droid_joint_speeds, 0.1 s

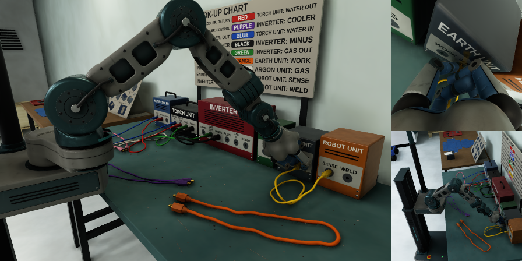R joints 68 -57 48 96 -9 -7 80, 712 -222 60, 70 1 -72, 2 -100 0, 11, tips 0 -6 155, -13 0 129, 0 24 160, 23 0 97. Torso joints 593. Base. Camera 88 -726 391, 45 85 -28, 88 -47 -2

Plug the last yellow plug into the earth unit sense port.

[0.01, -0.01, -0.01, 0.02, 0.00, -0.01, 0.00, 0.89, 0.000, -0.096, 0.028, 0.000, 0.000, 0.000, 0.000, 0.103, 0.036, 0.000, 0.000, 0.000, 0.000, 0.000, 0.000, 0.00]
